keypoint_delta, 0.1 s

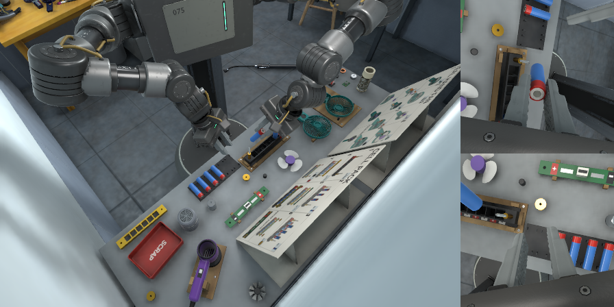R -59 747 483, 39 91 -12, -39 5 -92, 24. L 52 724 519, -51 86 8, -57 -41 71, 17. Base. Camera 924, -5 85 52, 100 6 0

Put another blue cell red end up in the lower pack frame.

R501516498474511502463511507 L490500527547528484530509507 B500500500
